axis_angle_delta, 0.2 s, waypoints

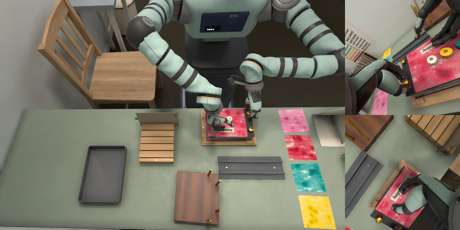R 549 1 92, 17 80 -57, -12 -56 -82, 35, tips 12 15 104, 20 63 105, 5 63 105. L 479 99 74, 0 -1 -100, -95 -33 1, 10, tips 13 -28 104, 21 -50 105, 5 -51 105. Base. Camera 892 -164 883, -45 -6 -89, -2 100 -5

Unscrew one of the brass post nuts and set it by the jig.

right position: 0.0 0.0 -0.4; rotation: 0.70 0.71 -0.04 0.8; gripper: 4.1; thumb: 0.0 0.0 0.0; index: 0.0 0.0 0.0; middle: 0.0 1.0 0.1
left position: 0.1 0.0 0.1; rotation: 0.09 -0.02 -1.00 8.7; gripper: 1.4; thumb: 0.1 0.2 0.0; index: 0.0 -0.2 0.0; middle: 0.0 -0.3 0.0
base: 0.0 0.0 0.0
